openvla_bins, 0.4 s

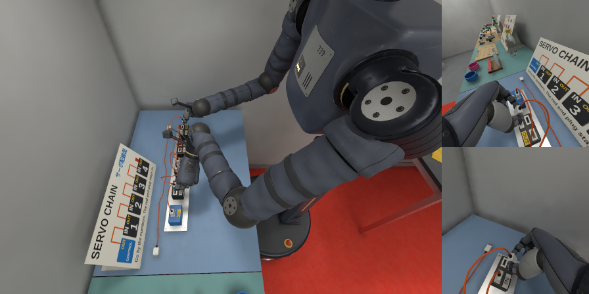R -176 -134 1000, -42 54 72, -3 -81 59, 7, tips 15 31 124, 15 60 126, 6 45 64, -10 42 57, -21 42 51. L -165 139 770, -43 54 72, -3 -81 59, 6, tips 15 -32 124, 15 -62 126, 6 -45 64, -10 -42 57, -22 -41 52. Base. Camera 1560, 2 -59 -81

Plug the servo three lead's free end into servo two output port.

105 136 141 130 128 128 0 128 129 128 128 128 128 128 128 128 128 128 128 128 128 128 128 128 128 128 128 128 0 128 128 128 128 128 128 128 128 128 128 128 128 128 128 128 128 128 128
